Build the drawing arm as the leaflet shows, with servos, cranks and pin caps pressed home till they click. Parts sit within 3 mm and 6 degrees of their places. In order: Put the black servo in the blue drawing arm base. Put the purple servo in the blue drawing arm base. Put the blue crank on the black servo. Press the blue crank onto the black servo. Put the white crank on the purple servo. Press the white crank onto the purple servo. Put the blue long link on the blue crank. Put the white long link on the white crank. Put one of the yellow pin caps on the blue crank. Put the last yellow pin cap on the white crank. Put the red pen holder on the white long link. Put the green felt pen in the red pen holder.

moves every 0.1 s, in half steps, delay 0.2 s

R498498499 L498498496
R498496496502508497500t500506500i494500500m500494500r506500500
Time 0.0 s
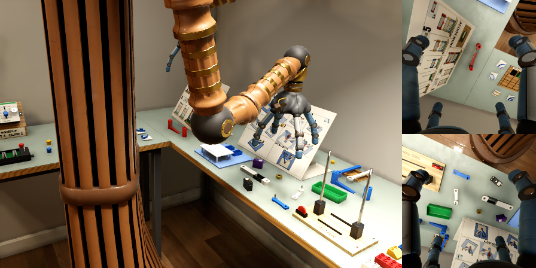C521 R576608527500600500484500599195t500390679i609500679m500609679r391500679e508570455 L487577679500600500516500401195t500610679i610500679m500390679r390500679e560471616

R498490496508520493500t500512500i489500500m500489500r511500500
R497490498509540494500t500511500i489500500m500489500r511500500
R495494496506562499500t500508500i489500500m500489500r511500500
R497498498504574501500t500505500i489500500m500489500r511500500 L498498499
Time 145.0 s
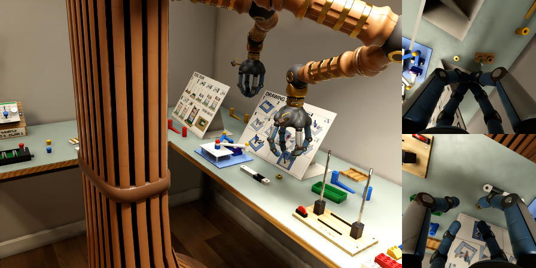C521 R584625543500600500482500598060t500460679i539500679m500540679r460500679e615513453 L567613684498600499483501599014t500518678i516500677m500484677r484500677e551504589

L522586494504504495500
L509562492504502495500r499500501
L502534494m500499500
L498514496
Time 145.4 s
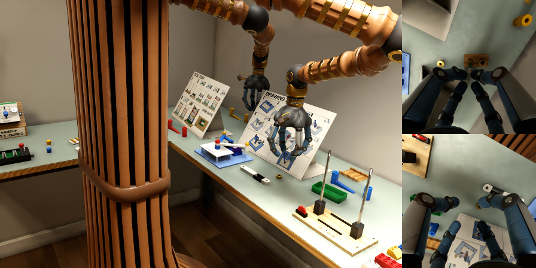C521 R584625543500600500482500598060t500460679i539500679m500540679r460500679e615513453 L573631685498600499488501599018t500519679i519500678m500482679r481500679e547514595

hold
hold
hold
hold
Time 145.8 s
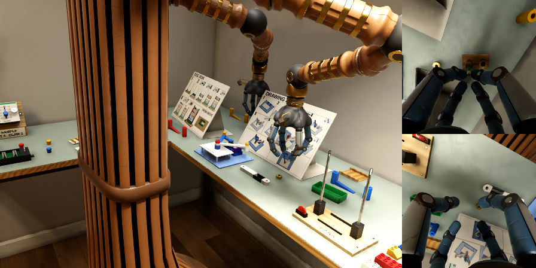C521 R584625543500600500482500598060t500460679i539500679m500540679r460500679e615513453 L573633685499600500488500599019t500519679i519500678m500481679r480500679e547515595

L498518499
L497538500
L494546501
L496542502
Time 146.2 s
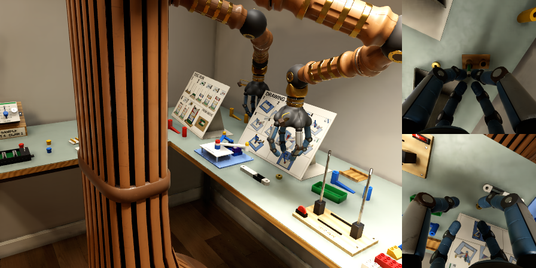C521 R584625543500600500482500598060t500460679i539500679m500540679r460500679e615513453 L574637684499600499488500599019t500519679i519500678m500481679r480500679e546518596

L497532500
L498520499
L498508499
hold
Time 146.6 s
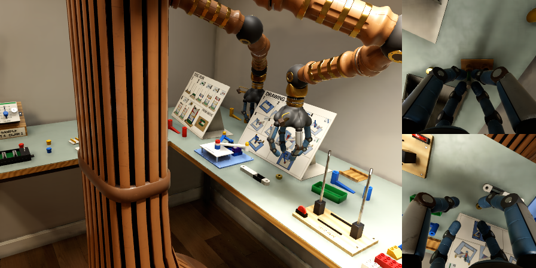C521 R584625543500600500482500598060t500460679i539500679m500540679r460500679e615513453 L574644685499600499488500599019t500519679i519500678m500481679r480500679e544522599

hold
Lt500496499i498500500m500503500r503500499
Lt500494499i496500500m500505500r506500499
Lt500495500i496500500m500505500r505500500
Lt500496500i495500500m500505500r504500500
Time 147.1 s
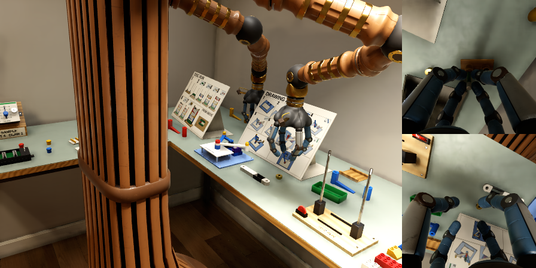C521 R584625543500600500482500598060t500460679i539500679m500540679r460500679e615513453 L574645685500600500488500599013t500516679i518500679m500483679r483500679e544522599

Lt500496500i495500500m500505500r505500500
Lt500495500i495500500m500506500r505500500
Lt500500499i499500500m500501499r505500500
Lt500497498i496500498m500505497r504500498
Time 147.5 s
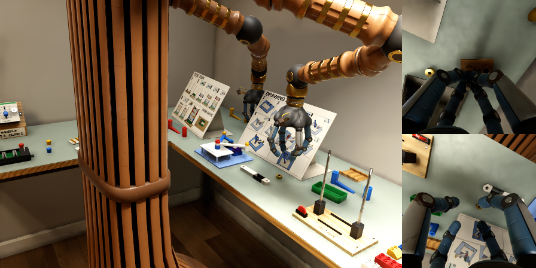C521 R584625543500600500482500598060t500460679i539500679m500540679r460500679e615513453 L574645685500600500488500599006t500512679i514500679m500487680r487500679e544522599

Lt500494496i491500495m500510494r508500495
Lt500492496i489500494m500512494r509500494
Li490500494m500511494
hold
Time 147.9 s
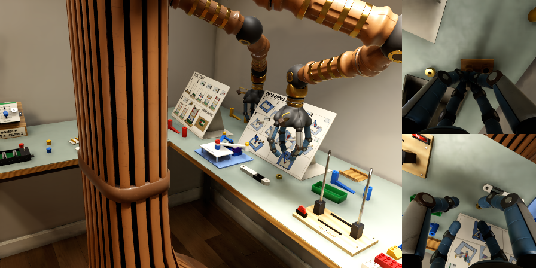C521 R584625543500600500482500598060t500460679i539500679m500540679r460500679e615513453 L574645685500600500488500599005t500512679i513500679m500487679r489500679e544522599

hold
L497480500
L497460500
L497448500e508480489
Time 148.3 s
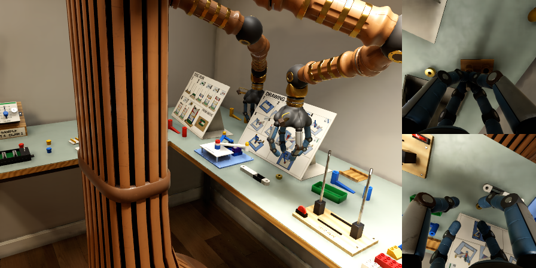C521 R584625543500600500482500598060t500460679i539500679m500540679r460500679e615513453 L573644685500600500488500599004t500511679i513500679m500488679r489501679e544522598

L496442499
L488426503500498500500
L480406510500496500500
L466392515499492502500
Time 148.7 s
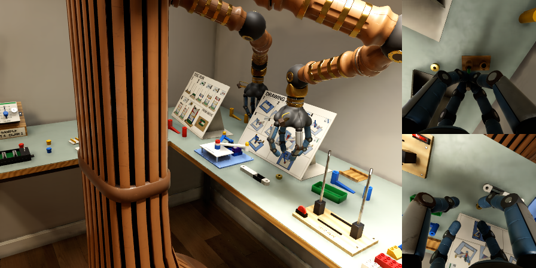C521 R584625543500600500482500598060t500460679i539500679m500540679r460500679e615513453 L573633685500600500487500599004t500511679i513500679m500488679r489501679e547514594

L456386512499490502500
L448394486499488502500
L446408452499488502500
L450430417499486502500
